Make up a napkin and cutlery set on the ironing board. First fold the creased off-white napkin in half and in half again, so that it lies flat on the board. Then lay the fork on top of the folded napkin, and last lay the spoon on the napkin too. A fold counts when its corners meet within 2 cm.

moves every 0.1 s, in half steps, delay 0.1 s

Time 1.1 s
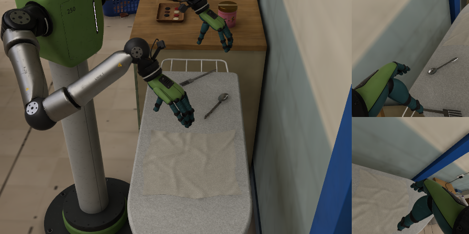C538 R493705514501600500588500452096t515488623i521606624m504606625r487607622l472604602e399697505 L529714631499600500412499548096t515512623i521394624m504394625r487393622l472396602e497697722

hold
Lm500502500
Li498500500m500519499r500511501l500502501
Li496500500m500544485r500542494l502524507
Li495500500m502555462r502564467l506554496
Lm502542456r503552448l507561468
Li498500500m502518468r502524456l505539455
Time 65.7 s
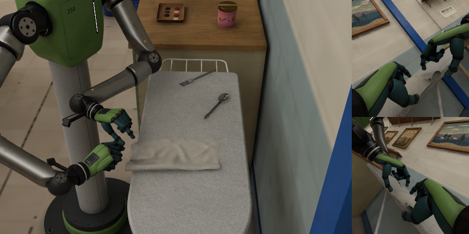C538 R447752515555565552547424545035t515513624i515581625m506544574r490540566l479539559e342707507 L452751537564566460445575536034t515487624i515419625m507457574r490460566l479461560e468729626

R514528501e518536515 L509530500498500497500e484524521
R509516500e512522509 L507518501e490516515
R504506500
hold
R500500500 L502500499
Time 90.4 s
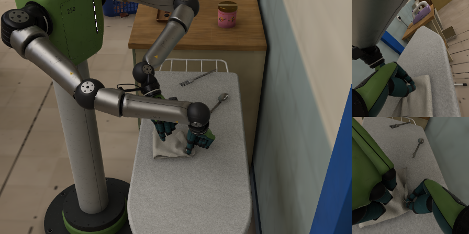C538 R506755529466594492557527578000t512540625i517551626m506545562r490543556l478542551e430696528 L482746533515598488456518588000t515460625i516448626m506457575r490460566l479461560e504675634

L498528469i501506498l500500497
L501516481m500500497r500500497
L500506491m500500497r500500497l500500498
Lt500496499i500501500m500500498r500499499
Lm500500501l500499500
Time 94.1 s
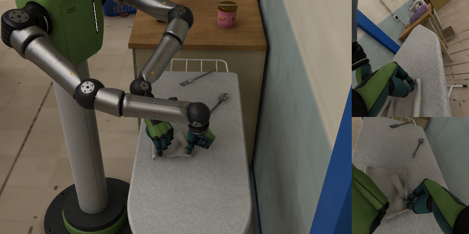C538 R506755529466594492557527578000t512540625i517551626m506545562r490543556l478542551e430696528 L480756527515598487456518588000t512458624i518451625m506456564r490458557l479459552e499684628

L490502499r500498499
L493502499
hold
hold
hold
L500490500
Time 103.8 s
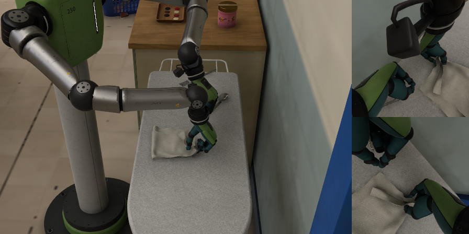C538 R510752528453588496588547510010t515529624i516564625m506543575r490540566l479539559e428694524 L514743560477597492413483547000t512461623i519452625m506456569r491459561l479460555e514678661

R509468476512484484500
R497462470513480479500
R490462471513478479500
R489468476511484482500
R493476483508488486500
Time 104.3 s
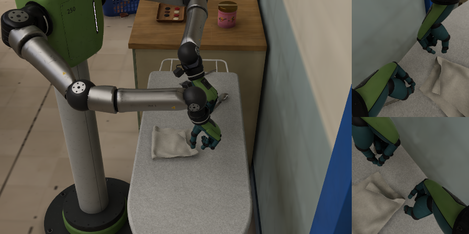C538 R513744522466594499590532529011t515528624i515565625m506543575r490540566l479539559e425692520 L514743560477597492413483547000t512461623i519452625m506456569r491459561l479460555e514678661

R498488492
hold
hold
R484498488504496495500 L490498490501500502500i501497500
R467494475507490489500 L475498477504502502500t501499500i501495501m500500501r499500501l500500501
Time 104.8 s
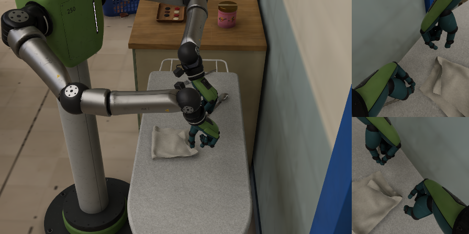C538 R512741520472596500590526534011t515528624i515565625m506543575r490540566l479539559e422693518 L514743560477597492413483547000t512461623i519452625m506456569r491459561l479460555e514678661

R450492457512484484500 L460498465505504502500t501507500i500488502m500500504r499500502l500501503
R439490450516478479500e425516457 L450498457505504502500t501505501i498488502m500500506r499500503l500502503
R434490445517478477500e422516459 L448502449506504503500t501508501i497485501r500500502l500501503
R438490448517480477500 L448508445505504504500t501510501i498484500r500500502
R451494459514482480500 L452522440i498487499
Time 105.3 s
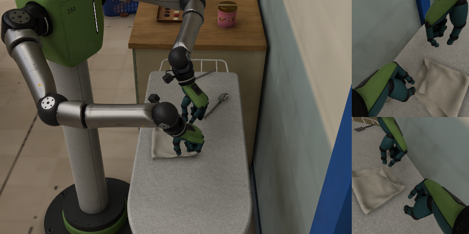C538 R499738509488599508586507550011t515528624i515565625m506543575r490540566l479539559e405697508 L504743551474597497415479549002t513467624i518443627m506457574r490459564l479461558e510679649

R462498469513486486500 L457536441i498493499e469516433
R476500479508490491500 L474540458502500499500t501502500r500501501
R490500490 L493536479t501500500
R497500499 L503530501
L505522513
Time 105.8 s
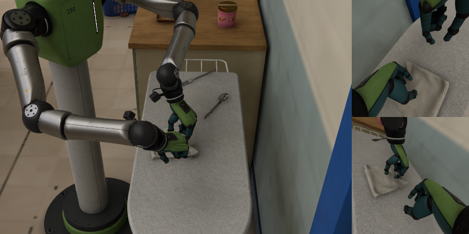C538 R491737502499599516580491559011t515528624i515565625m506543575r490540566l479539559e396700505 L495751538474596499416477549016t514475624i516431626m506456575r490460566l478461559e504683635

L506510522i499501500
L504504528
L503500530
L502500531t501499500
L500500532
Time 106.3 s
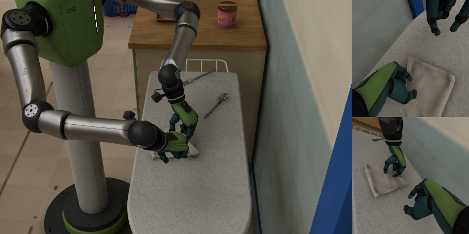C538 R491737502499599516580492559011t515528624i515565625m506543575r490540566l479539559e396700505 L496754544474596499416478549016t514475624i515432626m506456575r490460566l478461559e506685640

L499500531
L501500530
L505500529
L510500526e509492525
L517500522e508492523
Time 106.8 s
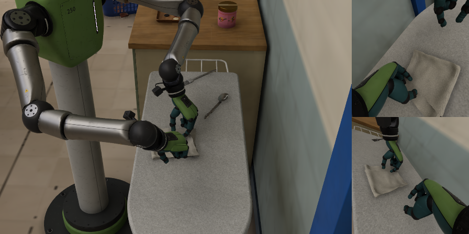C538 R491737502499599516580492559011t515528624i515565625m506543575r490540566l479539559e396700505 L497754553474596499416478549015t515474624i515432626m506456575r490460566l478461559e509685648

L523500517e507494521
L527500515
L528500512
L529498511
L529492511
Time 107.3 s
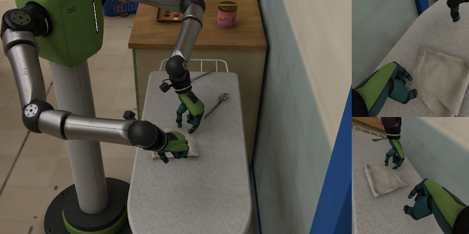C538 R491737502499599516580492559011t515528624i515565625m506543575r490540566l479539559e396700505 L503754557474596499416477549015t515474624i515432626m506456575r490460566l478461559e511683653

L528482512
L528464512
L523452512
L519452510
L513466506e504476511
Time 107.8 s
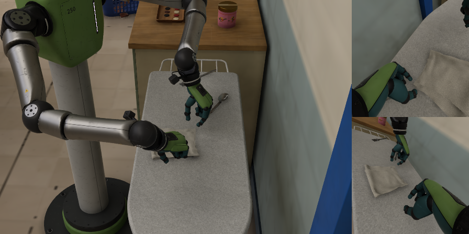C538 R491737502499599516580492559011t515528624i515565625m506543575r490540566l479539559e396700505 L510747560474596499416478549015t515474624i515432626m506456575r490460566l478461559e513680658

L506482503
hold
hold
hold
L491504496
L481510490
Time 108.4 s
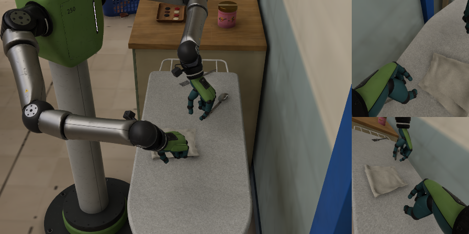C538 R491737502499599516580492559011t515528624i515565625m506543575r490540566l479539559e396700505 L512743561474596499416477549015t515474624i515432626m506456575r490460566l478461559e513677659

L468520484
L462526482
L468528484
L479530487
L488524491
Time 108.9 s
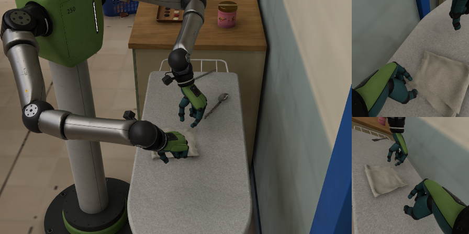C538 R491737502499599516580492559011t515528624i515565625m506543575r490540566l479539559e396700505 L504748557474596499416477549015t515474624i515432626m506456575r490460566l478461559e512680654

L493516495
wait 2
L500500500
hold
L500502500
L500508500
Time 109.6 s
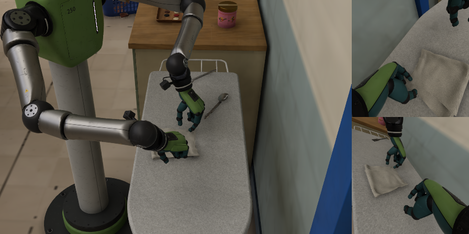C538 R491737502499599516580492559011t515528624i515565625m506543575r490540566l479539559e396700505 L502752556474596499416477549015t515474624i515432626m506456575r490460566l478461559e511682652

L500514500
L500516500
L500514500
L500510500
L500506500
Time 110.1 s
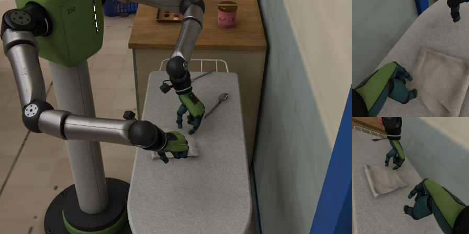C538 R491737502499599516580492559011t515528624i515565625m506543575r490540566l479539559e396700505 L502755556473596499416477549015t515474624i515432626m506456575r490460566l478461559e511684652

Li500501499
L501504502
L500504504
L500502509
L501502511i500499501
L501502511
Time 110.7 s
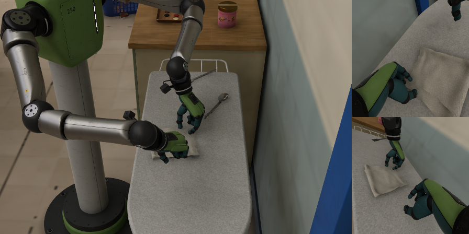C538 R491737502499599516580492559011t515528624i515565625m506543575r490540566l479539559e396700505 L502755557474596499416478549014t515474624i515434625m506456575r490460566l478461559e511685653

L501502511i500498501
L501504511
Li499498500
L500502504
hold
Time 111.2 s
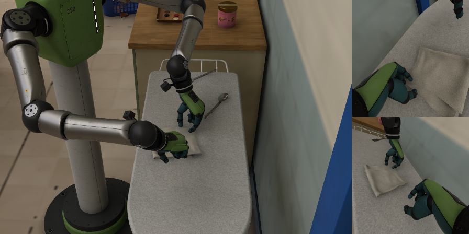C538 R491737502499599516580492559011t515528624i515565625m506543575r490540566l479539559e396700505 L503755559474596499416478550014t515474624i516434625m506456575r490460566l478461559e511685655

Li499497501
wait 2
Li499497500
Rt500503500i500498500
R498502505500496500500t500504499i500497499m500500499 L500500500
R496504514498492501500t500502500i500499500 L500496500
R494506526496486505500 L500488500
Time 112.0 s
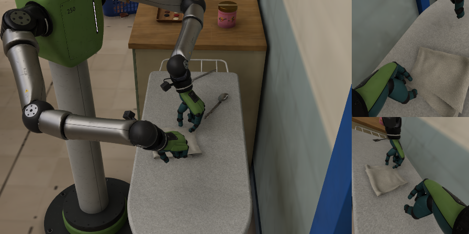C538 R491738503498599515579492561007t515531624i516563625m506543574r490540566l479539559e396700505 L503755560474596499416477549015t515474624i515432625m506456575r490460566l478461559e512685655

R493508536492482507500t500504499i500496499m500500499l500500499 L503480501i499498501
R492510546491480505500t500501500i500499500m500500501l501500500 L504476502i500501500
R489514554491478505500t500503500i500497500 L507476505500502500500
R489518566493476504500m500500501l500500501 L516474512
R492520576495474503500t500503501i500497501 L523476517i500501500
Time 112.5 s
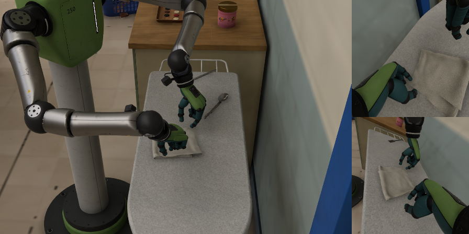C538 R488740514492599507567500574004t515533624i516561625m506543575r490540566l479539559e397701506 L504750560474596499416477550015t515474624i515432626m506456575r490460566l478461559e512682657

R493524580495476503500t500503500i500497500 L526476517
R492528576495478503500t500504500i501496500e509512508 L523478517
R494532559497484502500t500505500i501494500 L520482514
R496532537498490501500 L512490509
R498528517t500504500i501495500
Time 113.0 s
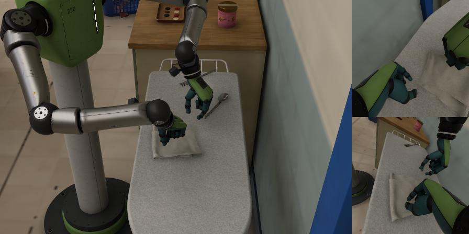C538 R487748532489599501552505586000t515539624i516555626m506543575r490540566l478539560e399705509 L510744565474596499416477550015t515474624i515432626m506456575r490460566l478461559e514679662

R499522507t500501499i500497499
Rt500507498i501492497m500500498r500501499l501500499 L500500500
Rt501513496i502486495m500500497r500500497l501500497
R500500500t501513496m500500497r500500497
Rt501504499i501496499m500500497r500500497l501500497
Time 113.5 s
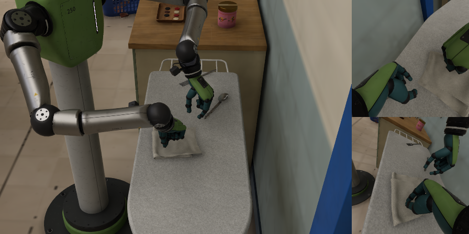C538 R486752534489599501551505586000t515541624i517551626m506543572r490540564l479539558e399707510 L510744565473596499416477550015t515474624i515432626m506456575r490460566l478461559e514679663

Rm500500497r500500497l500500498
R500508500m500500497l500500498
R500516500t500504498m500500497r500501498l500501498
R500518500l500501499
R500514500
R500510500r500501500
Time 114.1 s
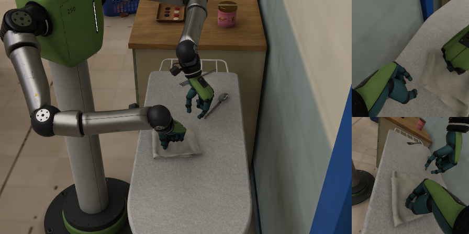C538 R486754534489599501551505586000t515540624i517552626m507543568r490541560l479540554e399708510 L510744565473596499416477550015t515474624i515432626m506456575r490460566l478461559e514679663

R500508500m500500501
Rt501510496i502490496
R497506499t502517494i503484493m500501499r499501499l500500499
R495504498t502517494i503483493m500500497r499501498l500501498
R492504498i503484493m500500497r500501497
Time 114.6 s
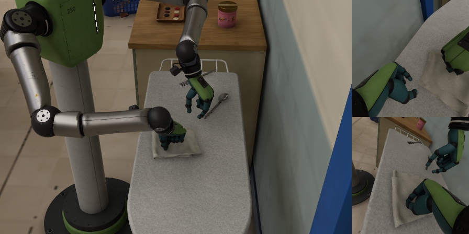C538 R486755534489599501551505586000t514541624i517550625m507544567r490542559l478541554e399708511 L510744565473596499416477550015t515474624i515432626m506456575r490460566l478461559e514679663

R489504497t503517494i503483493m500500497l500501498
R486502499m500501498r500501498
R486504499m500501498l500500499
R487504498
R490502499
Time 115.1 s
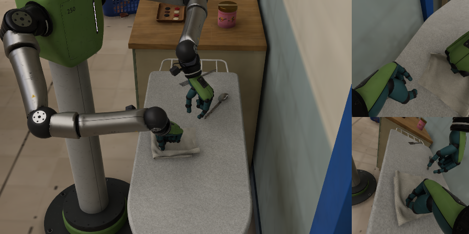C538 R484755534489599501551505586000t514542624i518551626m507545563r490543556l478542552e397709510 L510744565473596499416477550015t515474624i515432626m506456575r490460566l478461559e514679663

R492504498
R495504498
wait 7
R498502501
R500496500 L493500499
R499488498i501482492 L485500502
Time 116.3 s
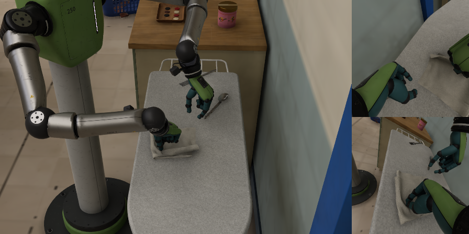C538 R482755534489599501551505586000t514543624i519551626m507545563r490543556l478542551e395709509 L510744565473596499416477550015t515474624i515432626m506456575r490460566l478461559e514679663

R503476498 L475500500500502500500e501494497
R505468497 L469502502500506500500
R505472493 L465502499500514500500
R505482488501500502500 L468502500500522500500
R506490487 L468502500500530500500
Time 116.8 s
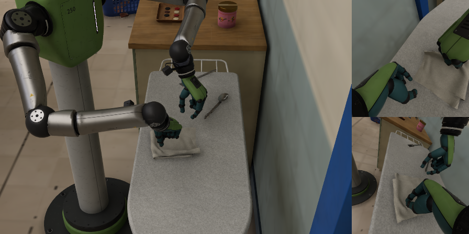C538 R483750533489599501551505586000t514542624i519550626m507545563r490543556l478542551e396707508 L503744565474596501419477554015t515474624i515432626m506456575r490460566l478461559e514678662

R506492487 L470504501501532502500
R507494484 L470504501501534502500
R507496484t502509497i499490496m500501498r500501498l500501498 L471504498500534500500
R507496484t501503499i498497499m500501499r500500499l500501499 L469504499500534500500e501496497
R505496485t501503499i499497499m500500502r500499501l501500501 L470506501501534502500e500494496
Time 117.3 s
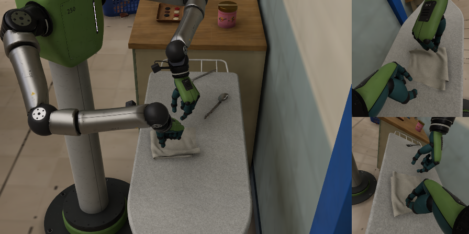C538 R485748529488599501551505586000t514542624i518551626m507545563r490543556l478542551e398705508 L495745566475596509439477576015t515474624i515432626m506456575r490460566l478461559e514679663

R505498484m500499504r500498503l501498503 L472506500501532502500
R505498485t501503498m500499504r500499504l501498503 L472506500500530500500
R506504487m500499503l501499502 L477514499500524500500
R506510490m500499502r500500502l501500502 L484522500500518500500
R503512494i501497499 L493522499
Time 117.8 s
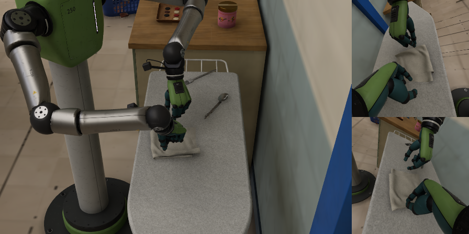C538 R486747525488599501551505586000t514540624i517551626m507544566r490542559l479540553e400704509 L488747566478596516463476590015t515474624i515432626m506456575r490460566l478461559e514679661

R502510496m500500501l500500501 L497518499
R502506499 L500510500500502500500
hold
hold
Rt501504499
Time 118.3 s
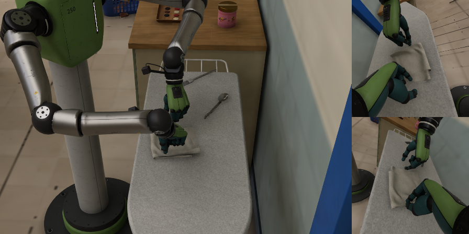C538 R487749524488599501551505586000t514539624i518550625m507544568r490542560l478540555e401705509 L487751566479596517467476591015t515474624i515432626m506456575r490460566l478461559e513682661

R500502500 L500502500
R500512500i501499499 L500510500
R499522503 L500518500
R499524503t501504499i500500499m500500501r500499501 L500520500
R500522500i500501500 L500516500
R500516500t501508497i500497498m500500501l501500501 L502512499
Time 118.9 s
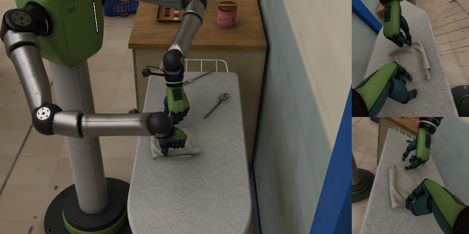C538 R487753524488599501551505586000t514539624i519549625m506544568r490542560l478540555e401706510 L487754566479596517467476591015t515474624i515432626m506456575r490460566l478461559e513683661

R500512500t502515495i502490496m500500499r500500499l501500500 L502508499
Rt502519493i502486493m500500497r500501498l500500498 L500506500
R500504500r500500497 L498506501
R497504499t504518494i501487494m500500497r500501497l500500498 L496504500
R493504499t506519493m500501497l500501498 L492504502
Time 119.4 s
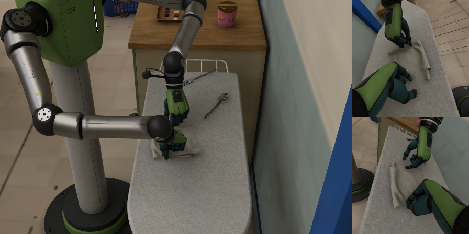C538 R487756524488599501551505586000t510540624i517546624m506544566r490541559l478540554e401707511 L487755565479596517467477591014t515474624i515434625m506456575r490460566l478461559e513684661

R490504499r499501498 L489504501
R488504500t506519494r499501498 L488504500i500498500
R487504498i503485493l500501499 L488504500
R487504498m500500499r500501499 L488504500501500502500
R490506499 L489502501
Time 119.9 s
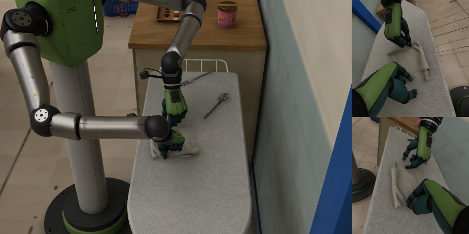C538 R485756524488599501551505586000t510542624i517549625m507545563r490543556l478542551e399707510 L485755565479596517467477591014t515474624i515433625m506456575r490460566l478461559e513685660

R493504499 L491504500
L496504500i500498501
hold
hold
L500494500
L501488502
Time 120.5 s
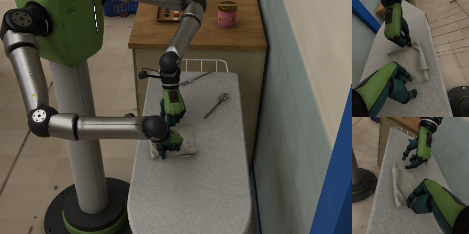C538 R484756524488599501551505586000t510543624i517549625m507545562r490543556l478542551e397708509 L484755565478596517467477591014t515474624i515433625m506456575r490460566l478461559e512685660

L503478501502496499500
L507470501502490499500i500501499
L514472497500484500500
L518480495500476500500
L518488492500470500500
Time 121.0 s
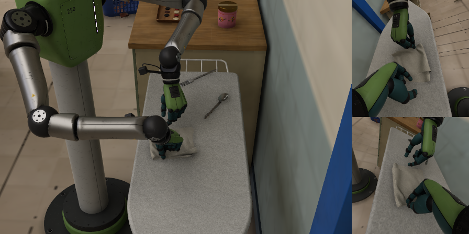C538 R484756524488599501551505586000t510543624i517549625m507545562r490543556l478542551e397708509 L485750565478596516461476589014t515474624i515433625m506456575r490460566l478461559e513682660

L520492491500466500500
L521494493498466501500
L521494493497466499500e501494493
L521494493499466498500
L520492491500466500500
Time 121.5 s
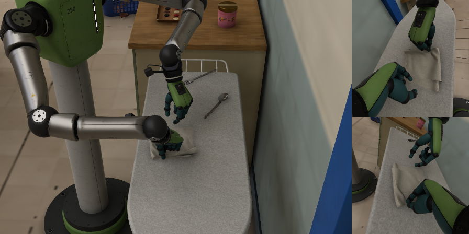C538 R484756524488599501551505586000t510543624i517549625m507545562r490543556l478542551e397708509 L490747563474596508436477573014t515474624i515433625m506456575r490460566l478461559e513681659

L520492491500468500500
L518494492499470498500
L513496495499476498500
L510498497500486500500
L503500498502494499500
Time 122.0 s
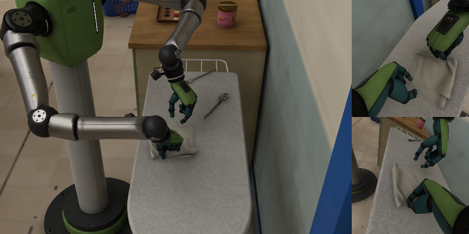C538 R484756524488599501551505586000t510543624i517549625m507545562r490543556l478542551e397708509 L495746560473596499418478552014t515474624i515433625m506456575r490460566l478461559e512681656

L500500500500498500500
hold
L500500500
L499502498
L497514502
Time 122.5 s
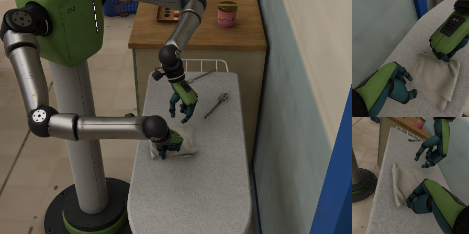C538 R484756524488599501551505586000t510543624i517549625m507545562r490543556l478542551e397708509 L496745560473596499416477550014t515474624i515433625m506456575r490460566l478461559e512682656

L496526505
L496532505
L498530504
L499526503
L500522500
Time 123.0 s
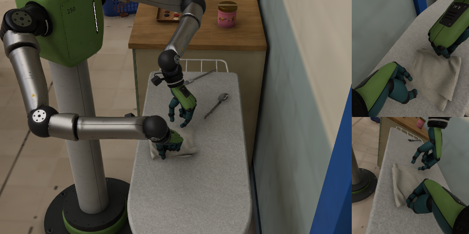C538 R484756524488599501551505586000t510543624i517549625m507545562r490543556l478542551e397708509 L495752561473596499416477550014t515474624i515433625m506456575r490460566l478461559e512685656

L499518498
L500514500
L500508500
L500506500
L504506500
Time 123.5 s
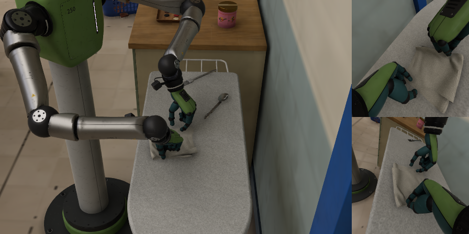C538 R484756524488599501551505586000t510543624i517549625m507545562r490543556l478542551e397708509 L495755561473596499416478550014t515474624i515434625m506456575r490460566l478461559e511687656

L508504498i499498501
L512504498
L514502497i499496502
L514502497i499494502
L514504497
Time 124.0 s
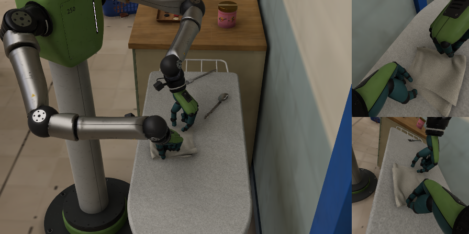C538 R484756524488599501551505586000t510543624i517549625m507545562r490543556l478542551e397708509 L497755560473596499416478550013t515474624i515436625m506456575r490460566l478461559e511687656

L514504497i499493501
L514502497i499492501
L510502497
L508504498i499492501
L504504500i498492501
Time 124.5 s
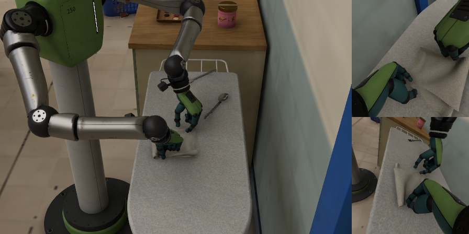C538 R484756524488599501551505586000t510543624i517549625m507545562r490543556l478542551e397708509 L500755559473596499416478550013t515474624i515434625m506456575r490460566l478461559e511687655

L503502501
hold
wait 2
L501496502
L501490502
L498480501502502499500
